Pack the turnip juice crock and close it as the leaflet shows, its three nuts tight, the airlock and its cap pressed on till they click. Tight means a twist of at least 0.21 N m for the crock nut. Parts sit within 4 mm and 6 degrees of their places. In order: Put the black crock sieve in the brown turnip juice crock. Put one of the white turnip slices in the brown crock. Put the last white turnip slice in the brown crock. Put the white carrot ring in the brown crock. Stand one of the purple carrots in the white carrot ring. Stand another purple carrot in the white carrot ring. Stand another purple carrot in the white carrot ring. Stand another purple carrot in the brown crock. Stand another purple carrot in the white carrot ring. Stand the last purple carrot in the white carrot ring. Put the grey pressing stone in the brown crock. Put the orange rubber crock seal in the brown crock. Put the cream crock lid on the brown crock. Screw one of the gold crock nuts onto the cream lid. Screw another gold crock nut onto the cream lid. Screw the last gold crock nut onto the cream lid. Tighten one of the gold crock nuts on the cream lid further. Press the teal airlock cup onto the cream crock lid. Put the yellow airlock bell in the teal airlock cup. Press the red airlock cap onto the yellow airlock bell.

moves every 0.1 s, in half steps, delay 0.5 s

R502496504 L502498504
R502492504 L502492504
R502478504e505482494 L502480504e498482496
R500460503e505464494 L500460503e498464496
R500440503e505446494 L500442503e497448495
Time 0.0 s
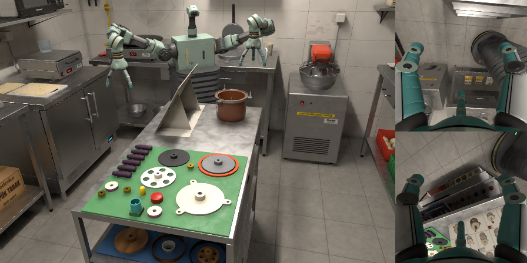C527 R387645692500600500595500532142t500418647i571541647m429541647e373585762 L582632737500600500405500468142t500582647i571459647m429459647e613591798

R500430503e507438495 L500432503e495438496
R502432504e507438495 L500434503e495440496
R502436504e505440494 L500440503e495442496
R502448504e502448494 L502450501e501450496
R500466503e501462493 L503466503e504464495
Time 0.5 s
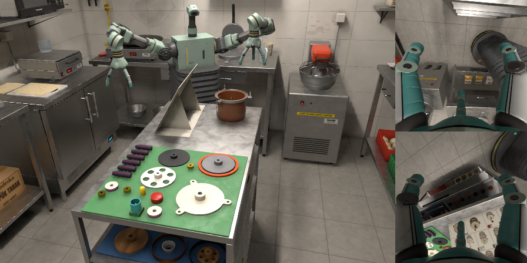C527 R387642692500600500595500532142t500418647i571541647m429541647e373583762 L582629737500600500405500468142t500582647i571459647m429459647e613589798

hold
L502496504
hold
hold
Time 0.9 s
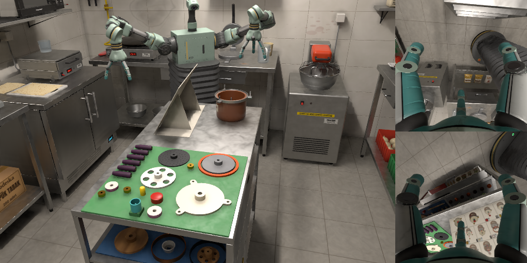C527 R387632692500600500595500532142t500418647i571541647m429541647e373573762 L582619737500600500405500468142t500582647i571459647m429459647e613579798

R502494504
hold
hold
hold
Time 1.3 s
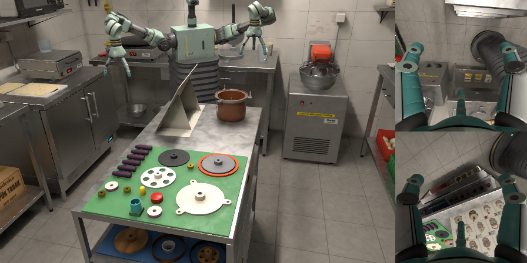C527 R387628692500600500595500532142t500418647i571541647m429541647e373568762 L582615737500600500405500468142t500582647i571459647m429459647e613574798

R501494506498502499500
R499494507497502495500
R497494510496504492500
R495494512496506486500e488508511
R494494513496506483500e486510514
R494494513494508482500e482512519
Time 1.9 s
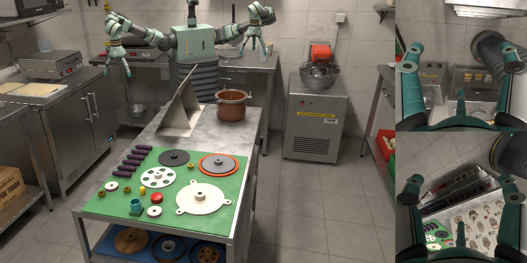C527 R387628692500600500595500532142t500418647i571541647m429541647e373568762 L582615737500600500405500468142t500582647i571459647m429459647e613574798

R494494516494508479500e477520522
R497496516492510475500e473524524
R499496517493510471500e470530527
R503496515491510467500e470534527
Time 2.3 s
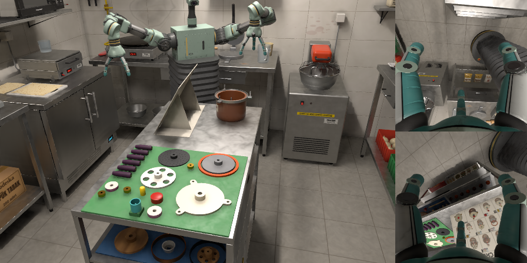C527 R387628693505600498595495529142t500418647i571541647m429541647e371569764 L582615737500600500405500468142t500582647i571459647m429459647e613574798

R506496515491510464500e469540529
R511496512489508463500e468548526
R518496510490508458500e470554524
R525496508490506456500e471560520
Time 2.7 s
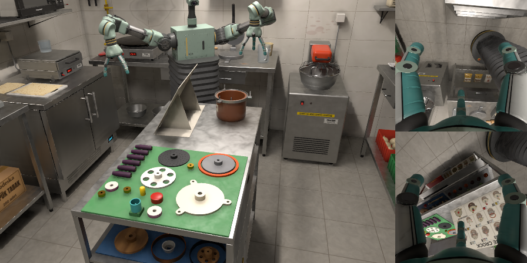C527 R386627695518598494596484525142t500418647i571541647m429541647e367572768 L582615737500600500405500468142t500582647i571459647m429459647e613574798

R530496504490506453500e473564517
R534498502491504454500
R534504502493502458500
R534514502498498462500e487578494
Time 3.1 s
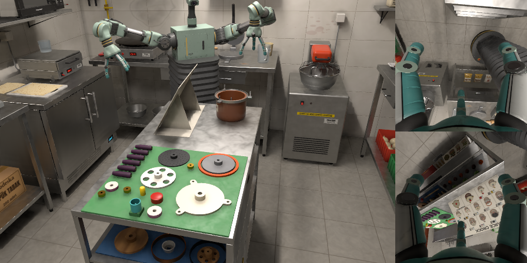C527 R387627697537592488592466521142t500418647i571541647m429541647e361579774 L582615737500600500405500468142t500582647i571459647m429459647e613575798

R532526505503496468500e491582482
R535538505508492475500e498586475
R540544505510488482500e505580465
R550546502511486486500e511580458
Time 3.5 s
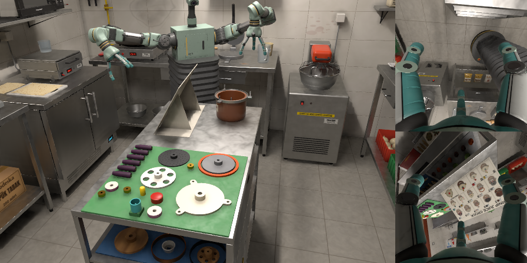C527 R393627697559579482580444521142t500418647i571541647m429541647e356589777 L582615737500600500405500468142t500582647i571459647m429459647e613574798

R561542498512482489500e519574448 Le498500496
R571534496510480490500e525566438
R582524492508476494500e534558427
R594516489508472496500e543546416
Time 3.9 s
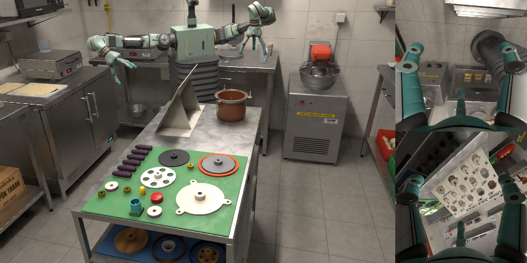C527 R398631697572567485569431521142t500418647i571541647m429541647e354601776 L582615737500600500405500468142t500582647i571459647m429459647e613575798

R593508488507472504500e549532416
R590502488506472508500e553514414
R584498489506472515500e556500416
R574496488505472522500e560488417
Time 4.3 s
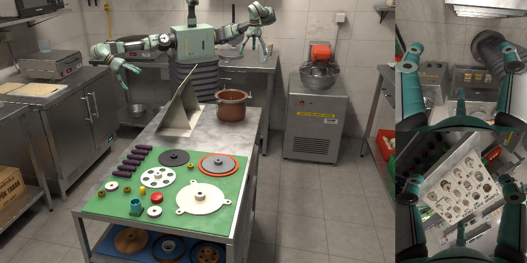C527 R407638696578563496562425523142t500418647i571541647m429541647e356612770 L582615737500600500405500468142t500582647i571459647m429459647e613574798

R561494485500474528500e560476420
R546488481496478533500e558466429
R532484474492480535500e556456438 Le498502496
R520476470488484537500e554448446
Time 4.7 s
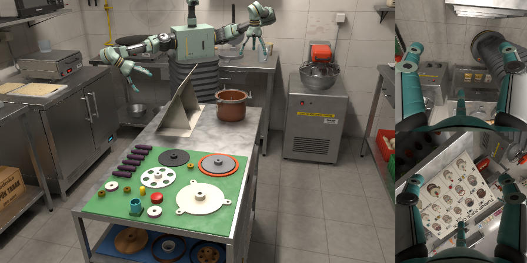C527 R422640694576564511559425529142t500418647i571541647m429541647e363618757 L582615737500600500405500468142t500582647i571459647m429459647e613574798

R509470466487486538500e552440455
R501462467485488537500e551434457
R495456468485490537500
R490450471484492536500
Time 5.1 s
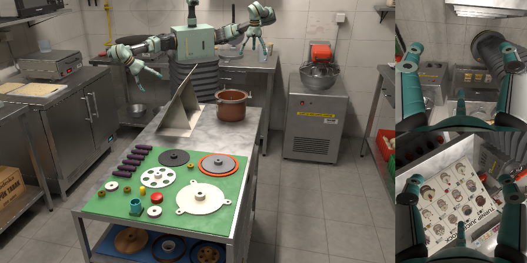C527 R431640692563575522565434538142t500418647i571541647m429541647e372615745 L582615737500600500405500468142t500582647i571459647m429459647e613574798

R488446474484494536500
R483442476485496534500
R482440480486498533500
R480440483486500530500
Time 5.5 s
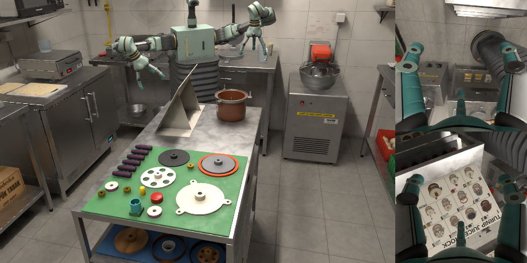C527 R432636686544588520573452548142t500418647i571541647m429541647e380606738 L582615737500600500405500468142t500582647i571459647m429459647e613575798

R480440486487502528500
R480442489488504524500
R481446492489504522500
R483452496490504518500
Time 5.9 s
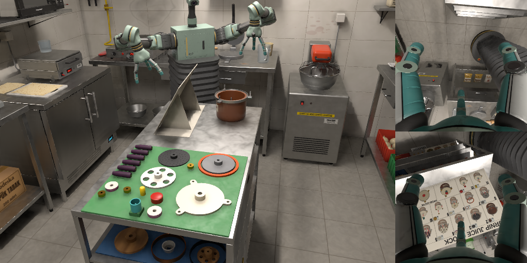C527 R430628681525596513579472554142t500418647i571541647m429541647e386595735 L582615737500600500405500468142t500582647i571459647m429459647e613574798

R484458497492502516500
R487466500494502513500
R492472501495502509500
R496482502498502506500
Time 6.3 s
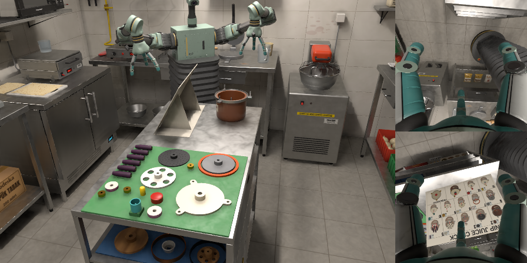C527 R426619678511599506583488554142t500418647i571541647m429541647e391586734 L582615737500600500405500468142t500582647i571459647m429459647e613574798

hold
R499494502499500502500
hold
hold
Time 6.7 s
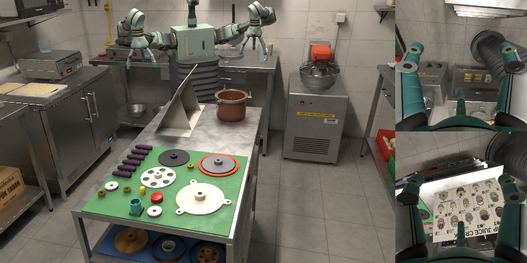C527 R423612677502600501584498554142t500418647i571541647m429541647e393580735 L582615737500600500405500468142t500582647i571459647m429459647e613574798

hold
hold
hold
R501496506
R502494507
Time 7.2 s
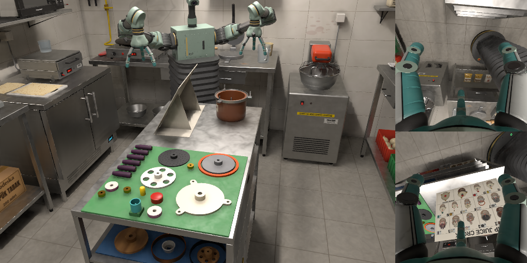C527 R422611676500600500585500553142t500418647i571541647m429541647e394578736 L582615737500600500405500468142t500582647i571459647m429459647e613574798

hold
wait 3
B501502500
B505506500
B510513500
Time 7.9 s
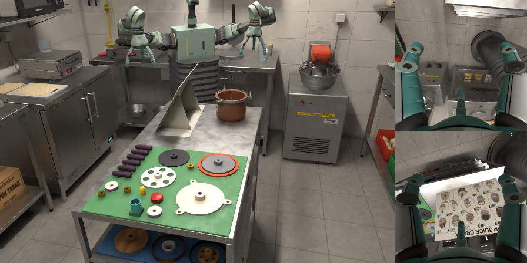C527 R422610677500600500585500553142t500418647i571541647m429541647e393578736 L582615737500600500405500468142t500582647i571459647m429459647e613574798

B516520499
B520527499
B525533499
B529539500
R501496506 B534543499
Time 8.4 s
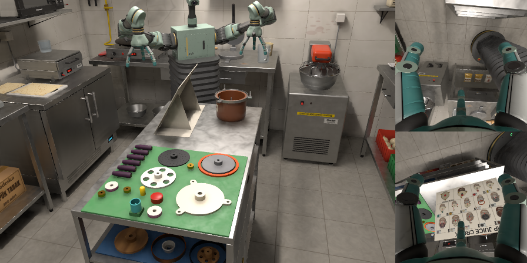C527 R423610676501600500585500553142t500418647i571541647m429541647e395578735 L583614737500600500405500468142t500582647i571459647m429459647e615574798

B537548499
B540552499
B542555499
B544557499
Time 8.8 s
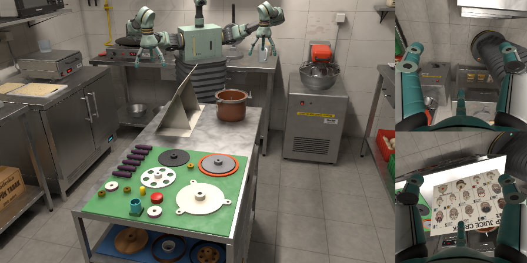C527 R438610671500600500585500553142t500418647i571541647m429541647e407578731 L598615731500600500405500468142t500582647i571459647m429459647e627575793

B545559499
B545559499
B545559498
B545558498
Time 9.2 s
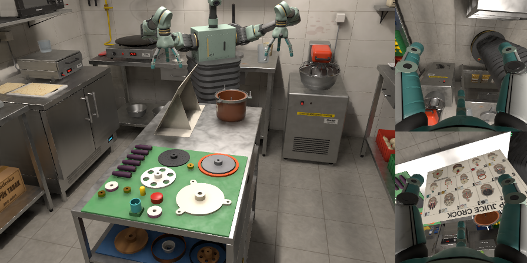C527 R461610663500600500585500553142t500418647i571541647m429541647e430578724 L621615723500600500405500469142t500582647i571459647m429459647e650575785

B544557499
B542555499
B539551499
B536547499
